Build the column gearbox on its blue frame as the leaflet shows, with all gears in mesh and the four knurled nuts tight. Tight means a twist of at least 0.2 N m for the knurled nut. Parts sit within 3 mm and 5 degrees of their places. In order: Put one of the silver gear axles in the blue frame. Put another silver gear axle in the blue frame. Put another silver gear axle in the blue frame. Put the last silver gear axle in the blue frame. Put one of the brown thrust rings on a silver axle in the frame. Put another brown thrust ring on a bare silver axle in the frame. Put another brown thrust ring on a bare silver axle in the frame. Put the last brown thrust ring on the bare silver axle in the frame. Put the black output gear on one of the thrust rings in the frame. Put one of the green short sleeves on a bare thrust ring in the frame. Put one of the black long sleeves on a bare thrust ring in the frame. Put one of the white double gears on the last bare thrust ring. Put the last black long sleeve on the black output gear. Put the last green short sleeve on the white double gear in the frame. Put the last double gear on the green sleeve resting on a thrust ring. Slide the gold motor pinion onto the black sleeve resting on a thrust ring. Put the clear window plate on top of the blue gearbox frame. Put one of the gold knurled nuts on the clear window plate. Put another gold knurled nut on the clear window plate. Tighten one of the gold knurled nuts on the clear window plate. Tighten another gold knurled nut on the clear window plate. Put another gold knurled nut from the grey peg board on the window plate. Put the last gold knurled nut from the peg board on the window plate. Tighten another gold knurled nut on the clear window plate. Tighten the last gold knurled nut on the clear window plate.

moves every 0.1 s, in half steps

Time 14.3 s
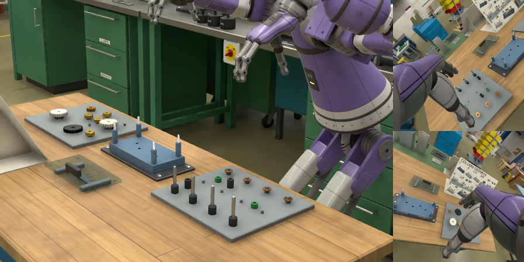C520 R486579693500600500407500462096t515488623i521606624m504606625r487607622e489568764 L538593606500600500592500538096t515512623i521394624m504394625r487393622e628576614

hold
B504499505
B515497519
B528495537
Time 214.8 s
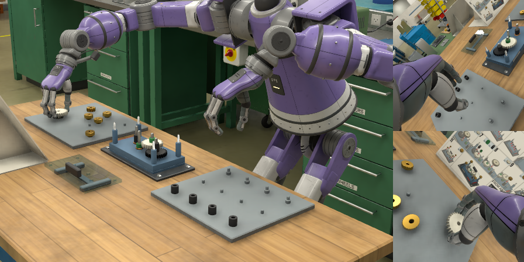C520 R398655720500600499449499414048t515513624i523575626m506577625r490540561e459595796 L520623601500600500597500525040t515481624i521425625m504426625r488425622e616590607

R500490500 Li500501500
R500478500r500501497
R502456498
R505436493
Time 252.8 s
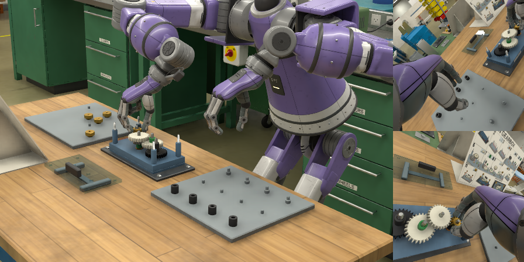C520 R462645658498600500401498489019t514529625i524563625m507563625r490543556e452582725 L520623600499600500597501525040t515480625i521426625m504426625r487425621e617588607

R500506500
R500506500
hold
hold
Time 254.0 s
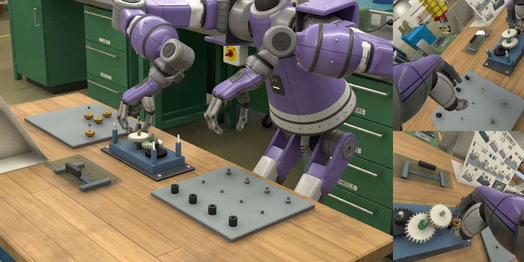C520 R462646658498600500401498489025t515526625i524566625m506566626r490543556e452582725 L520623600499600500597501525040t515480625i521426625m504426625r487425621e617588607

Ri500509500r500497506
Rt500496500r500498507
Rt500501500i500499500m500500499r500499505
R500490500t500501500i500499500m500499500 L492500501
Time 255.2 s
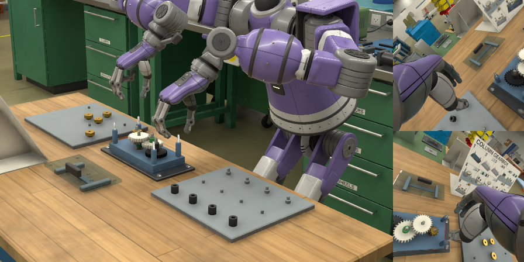C520 R458623665499600500404499471040t515519624i524574625m506574626r490540566e449570740 L487627605500600500593500536040t515480625i521426625m504426625r487425621e582592601

R463472562500462500500 L389510516498482500500e383500515
R459482567500460498500 L387512514498480502500e386496523
R457490569500460498500 L387514516498480502500e387498533
R457496569500460500500 L387512514500482502500
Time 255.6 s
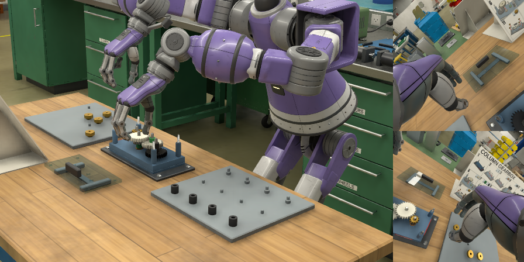C520 R451618677499600500415499447040t515519624i524574625m506574626r490540566e449572766 L466629607500600500588500548040t515480625i521426625m504426625r487425621e557591606

R459498567500462500500 L389512514500482502500
R459502567502460498500 L389522514498484500500
R459504567502460498500 L391530514498486500500
R459508569500462500500 L403544513498488502500
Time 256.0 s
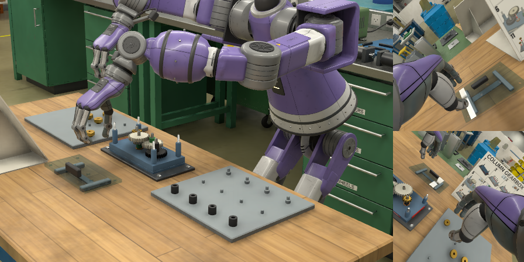C520 R441618693500600500437500423040t515519624i524574625m506574626r490540566e454579788 L439634611501600501581499559040t515480625i521426625m504426625r487425621e534592620

R459514567500464500500 L425558510498490502500
R468518554500468500500 L450560503
R479522532500478500500 L476546501498496502500
R490518515502488500500 L492528497
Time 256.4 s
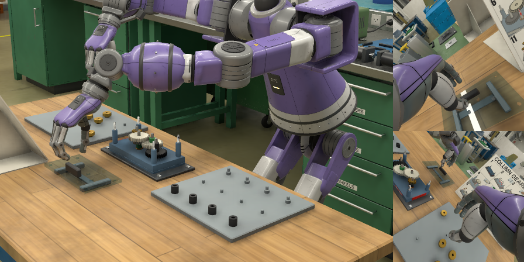C520 R434622705500600499455499411040t515519624i524574625m506574626r490540566e461583799 L428645613501600500578499563040t515480625i521426625m504426625r487425621e522596633

L500510496
hold
R500500500500500500500
hold
hold
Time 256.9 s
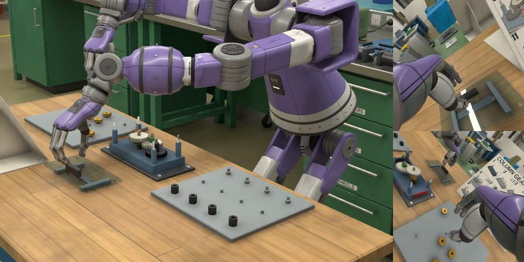C520 R434623705500600500457500410040t515519624i524574625m506574626r490540566e461583799 L427646613500600500577500563040t515480625i521426625m504426625r487425621e522597633

L500504500
L500508500
L500516500
L500524500
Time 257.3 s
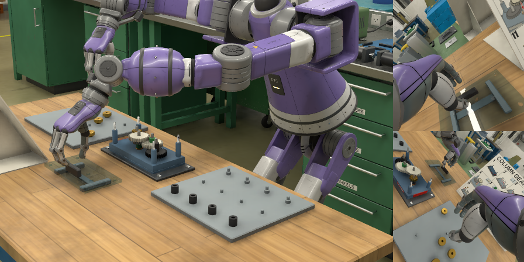C520 R434623705500600500457500410040t515519624i524574625m506574626r490540566e461583799 L427647613500600500577500563040t515480625i521426625m504426625r487425621e522598634

L500528500
L500528500t500498500i500501500
L500524500t500494500i500505500m500505500r500505500
L500518500
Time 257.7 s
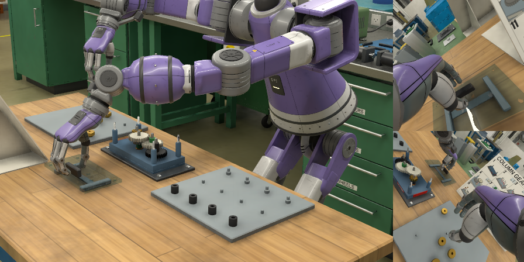C520 R434623705500600500457500410040t515519624i524574625m506574626r490540566e461583799 L428654613500600500577500563037t515478625i521427625m504427625r487426621e522601635

L500508500t500494500i500505500m500505500
Lt500495500i500505500m500505500r500505500
Lt500495500i500505500m500505500
Lt500495500i500505500m500505500r500504500
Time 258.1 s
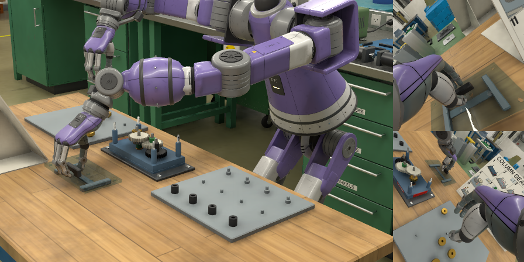C520 R434623705500600500457500410040t515519624i524574625m506574626r490540566e461583799 L428655613500600500577500563023t515472625i521434625m504434625r487433621e522601635

Lt500495500i500505500m500505500r500505500
Lt500495500i500505500m500505500
Lt500495500i500506500m500505500r500505500
Lt500499500i500506500m500505500r500505500
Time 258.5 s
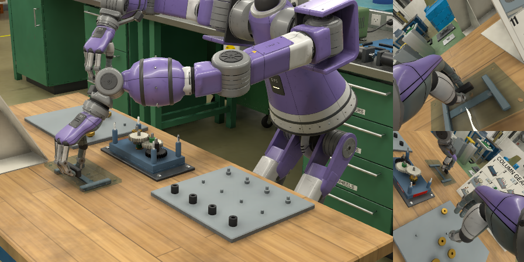C520 R434623705500600500457500410040t515519624i524574625m506574626r490540566e461583799 L428655613500600500577500563012t515466625i521440626m504440625r488438621e522601635

Li500506500m500505500r500505500
Lt500496498i500503499m500501499r500506500
L498500500t501485495i499506497m500502498r500506500
Lt502476492i499509496m500503498
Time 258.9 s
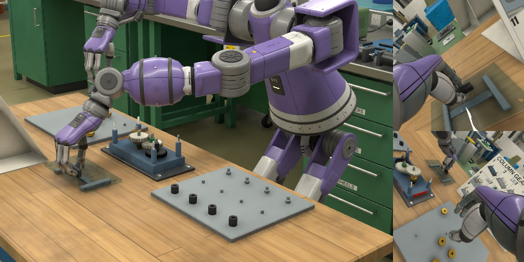C520 R434623705500600500457500410040t515519624i524574625m506574626r490540566e461583799 L428655613500600500577500563009t515466625i521443625m504442625r487443622e522601635

Lt502474490i499511495m500505498r501504499
Lt502476491i500513495r501505498
Lt501478491
hold
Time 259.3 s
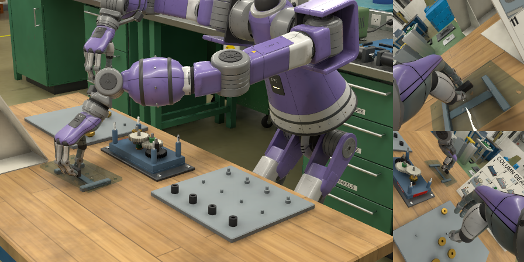C520 R434623705500600500457500410040t515519624i524574625m506574626r490540566e461583799 L427655613500600500577500563007t516464624i522442626m504443625r487445622e522601635

Lr500504498
hold
L500496500
L500490500
L500482500
L500470500
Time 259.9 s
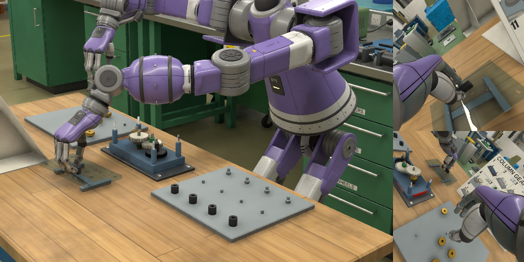C520 R434623705500600500457500410040t515519624i524574625m506574626r490540566e461583799 L427653613500600500577500563007t516464624i522442626m504443625r487445621e522600635

L500458502e501474492
L502452502e501470490
L506448503e506474485
L513444511502500498500e512474481
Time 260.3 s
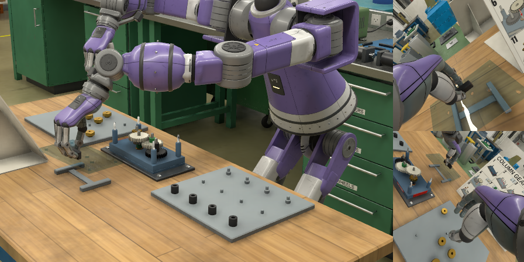C520 R434623705500600500457500410040t515519624i524574625m506574626r490540566e461583799 L428644613500600500577500563007t516464624i522442626m504443625r487445621e523595632

L522440518502502498500e521474472
L533446529e530478462
L546456537502502498500e538484458
L557470546502504498500e545490455
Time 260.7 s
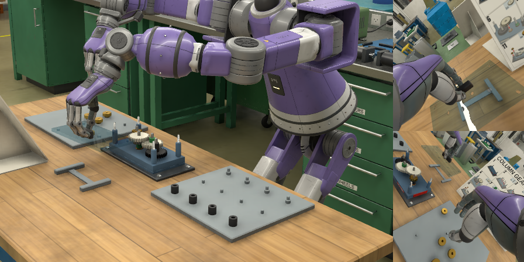C520 R434623705500600500457500410040t515519624i524574625m506574626r490540566e461583799 L436632620501600500578499562007t516464624i522442626m504443625r487445621e529591625

L564478551504504498500
L566490555504504496500t499478491i498514494
L567496557504504496500
L566500555504504496500
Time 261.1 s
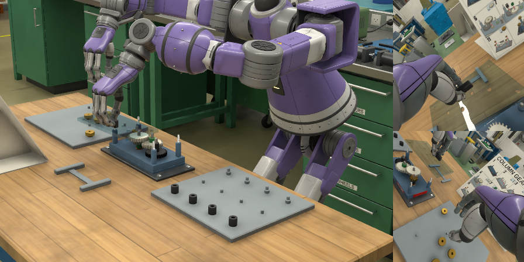C520 R434623705500600500457500410040t515519624i524574625m506574626r490540566e461583799 L448630630502600501580498560007t516464624i521442625m504443625r487445621e538591617

L564502551504504496500e530500479
L558506548e524500483
L547508541502504498500e519504488
L536510530
